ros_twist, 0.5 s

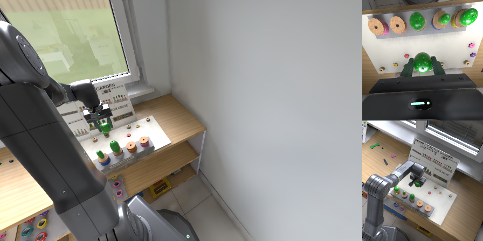R 492 -237 186, 0 1 -100, 37 93 1, 46. Base. Camera -120 -68 702, 43 -59 -69, -81 -59 0

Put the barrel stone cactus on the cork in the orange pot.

twist: {linear: {x: -0.179, y: -0.057, z: 0.003}, angular: {x: 0.00, y: 0.00, z: 0.00}}
gripper: {position: 0.036}
cmd_vel: {linear: {x: 0.000, y: 0.000}, angular: {z: 0.000}}
